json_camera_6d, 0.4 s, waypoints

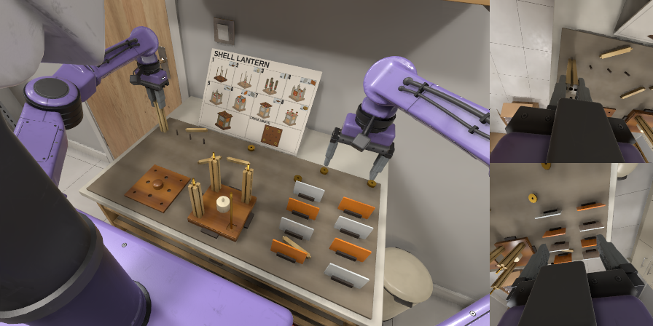R 249 6 581, -3 70 71, 92 30 -26, 94. L -314 -216 890, -4 70 71, 91 31 -26, 22. Base. Camera 626, 3 -70 -71
{"right": {"position": [0.249, 0.006, 0.581], "rotation": [0.396, -0.642, 0.657, 0.918, 0.303, -0.257], "gripper": 0.094}, "left": {"position": [-0.314, -0.216, 0.890], "rotation": [0.409, -0.638, 0.652, 0.912, 0.314, -0.264], "gripper": 0.022}, "base": [0.000, 0.000, 0.000]}

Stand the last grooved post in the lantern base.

{"right": {"position": [0.249, 0.006, 0.581], "rotation": [0.396, -0.642, 0.657, 0.918, 0.303, -0.257], "gripper": 0.094}, "left": {"position": [-0.313, -0.223, 0.884], "rotation": [0.409, -0.639, 0.652, 0.912, 0.314, -0.264], "gripper": 0.000}, "base": [0.000, 0.000, 0.000]}
